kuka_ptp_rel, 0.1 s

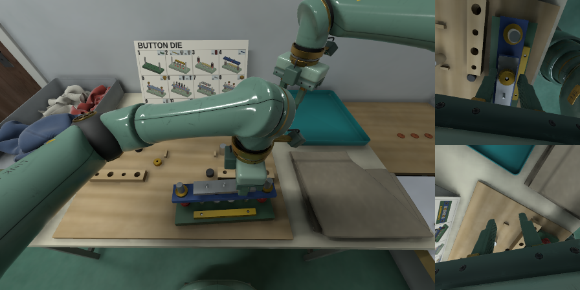R joints 119 32 -109 80 -104 101 -119, 579 -201 198, 0 0 -100, -74 -67 0, 39. L joints 84 1 -75 106 130 -138 -118, 361 -59 138, 0 0 -100, -100 3 0, 36. Torso joints 267. Base. Head 0 50. Camera 173 0 497, 64 0 -77, 0 -100 0

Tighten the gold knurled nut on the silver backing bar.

L: GRIP(34.2)
